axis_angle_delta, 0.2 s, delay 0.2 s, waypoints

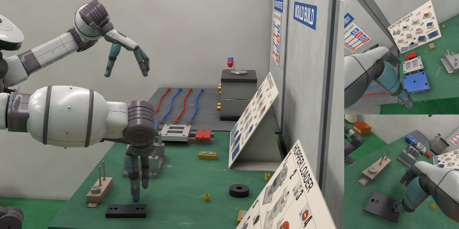R 660 -556 852, 0 1 -100, 17 98 1, 68, tips 22 14 153, 30 103 155, 6 102 154. L 658 51 1074, 0 0 -100, -100 0 0, 119, tips 21 14 152, 30 -130 154, 6 -130 154. Camera 598 -1798 1381, 12 96 -25, 99 -13 -1

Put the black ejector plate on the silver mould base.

right position: -2.8 -3.5 -1.1; rotation: 0.00 0.00 1.00 1.5; gripper: 6.8; thumb: 0.0 0.0 0.0; index: 0.0 0.0 -0.1; middle: 0.0 0.0 0.0
left position: 0.0 -0.1 0.0; rotation: 0.98 -0.20 0.00 0.1
